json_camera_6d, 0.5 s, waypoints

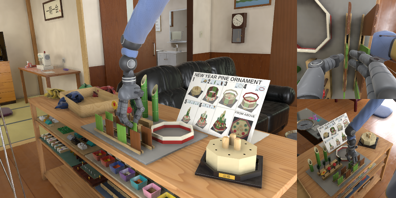R -76 102 1114, 4 97 26, -77 20 -61, 13, tips 0 -18 176, 15 17 178, -15 17 178. Camera 476, -4 -97 -25
{"arm": {"position": [-0.076, 0.102, 1.114], "rotation": [0.642, 0.169, -0.748, -0.766, 0.196, -0.613], "gripper": 0.013, "thumb": [0.000, -0.018, 0.176], "index": [0.015, 0.017, 0.178], "middle": [-0.015, 0.017, 0.178]}}

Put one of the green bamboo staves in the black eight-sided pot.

{"arm": {"position": [-0.076, 0.102, 1.114], "rotation": [0.640, 0.170, -0.749, -0.767, 0.191, -0.612], "gripper": 0.001, "thumb": [0.000, -0.013, 0.176], "index": [0.015, 0.010, 0.178], "middle": [-0.015, 0.012, 0.178]}}
